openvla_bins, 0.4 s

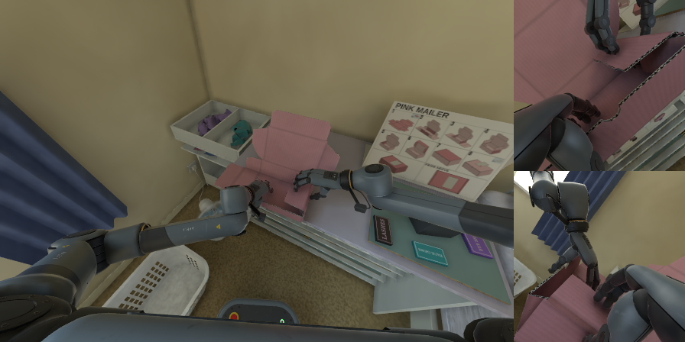R 175 77 623, -32 51 80, -85 -53 1, 48, tips 17 15 123, 26 78 124, 6 80 125, -15 79 121. L 18 120 682, 7 58 81, -52 72 -46, 96, tips 17 13 122, 29 -107 123, 6 -111 124, -18 -107 121. Base. Head 3 48. Camera 1362, 0 -67 -74

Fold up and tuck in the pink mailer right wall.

128 128 128 128 128 128 127 128 128 128 128 128 128 128 127 128 128 128 128 131 118 129 128 128 128 255 128 128 128 128 128 128 128 129 128 128 128 128 128 128 128 128 128
